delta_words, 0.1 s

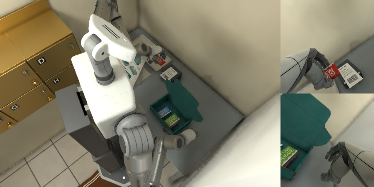R 257 1197 331, 12 99 7, 86 -14 49, 47, tips 13 19 134, 24 83 135, 6 83 135, -11 83 131. L 116 1126 850, 20 98 4, -79 18 -58, 40, tips 14 -21 134, 25 -77 135, 7 -78 135, -11 -78 132. Base. Camera 2146, -2 89 46, 100 2 0

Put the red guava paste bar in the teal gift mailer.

R right 0 tipaway 0 close 1t500499500i500500500r500500500 L left 6 down 5 near 37 tipnear 1 cw 9 tipright 1 close 14t501484497i499509498m500505498r500503499 B500500500
